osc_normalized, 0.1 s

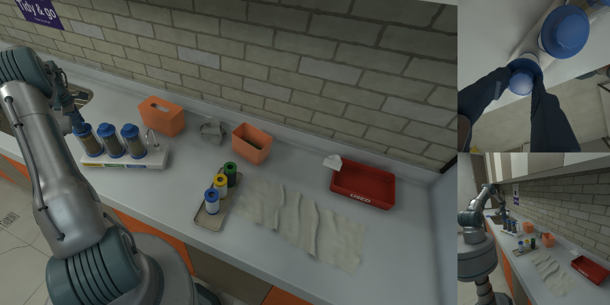R 342 620 207, 0 0 -100, -56 -83 0, 40. Base. Camera 49 -263 901, 56 33 -76, 53 -85 1

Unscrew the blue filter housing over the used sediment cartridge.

[0.008, -0.005, 0.000, 0.000, 0.002, 0.112, 0.31, 0.000, 0.000, 0.000]
